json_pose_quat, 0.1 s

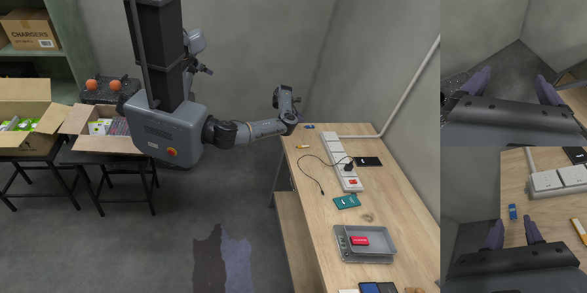R 656 -513 969, 36 -70 -61, -89 -46 0, 43. L 722 164 1099, 69 -32 -64, -42 -91 0, 94. Base. Camera -762 -539 2021, 66 26 -71, 39 -92 3
{"right": {"position": [0.656, -0.513, 0.969], "rotation": [0.229, 0.767, -0.467, 0.375], "gripper": 0.043}, "left": {"position": [0.722, 0.164, 1.099], "rotation": [0.091, 0.885, -0.197, 0.412], "gripper": 0.094}, "base": [0.000, 0.000, 0.000]}

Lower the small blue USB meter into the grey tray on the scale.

{"right": {"position": [0.656, -0.515, 0.968], "rotation": [0.228, 0.767, -0.467, 0.376]}}
